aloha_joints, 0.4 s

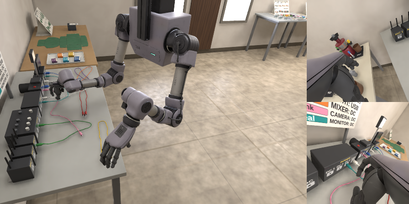R joints 7 5 94 -34 -91 94, 467 -414 110, 23 -4 -97, -7 -100 3, 14, tips 15 26 108, 23 67 110, 5 43 74, -11 40 66, -27 38 59. L joints 19 13 118 13 -99 6, 522 321 262, 0 0 -100, -100 0 0, 96, tips 15 12 123, 26 -106 124, 5 -106 125, -16 -106 122, -40 -102 103. Torso joints 587. Base. Camera 838 792 897, -60 -56 -57, -71 70 6
[0.329, 0.228, 2.056, 0.219, -1.729, 0.107, 1.00, 0.015, 0.012, 0.123, 0.026, -0.106, 0.124, 0.005, -0.106, 0.125, -0.016, -0.106, 0.122, -0.040, -0.102, 0.103, 0.128, 0.085, 1.643, -0.600, -1.587, 1.640, 0.14, 0.015, 0.026, 0.108, 0.023, 0.067, 0.110, 0.005, 0.043, 0.074, -0.011, 0.040, 0.066, -0.027, 0.038, 0.059, 0.587, 0.000, 0.000, 0.000]

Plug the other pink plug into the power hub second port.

[0.329, 0.229, 2.057, 0.220, -1.728, 0.108, 1.00, 0.015, 0.012, 0.123, 0.026, -0.105, 0.124, 0.005, -0.106, 0.125, -0.016, -0.106, 0.122, -0.040, -0.102, 0.103, 0.063, 0.049, 1.758, -0.543, -1.529, 1.383, 0.14, 0.015, 0.026, 0.108, 0.023, 0.067, 0.110, 0.005, 0.043, 0.074, -0.011, 0.040, 0.066, -0.027, 0.038, 0.059, 0.587, 0.000, 0.000, 0.000]
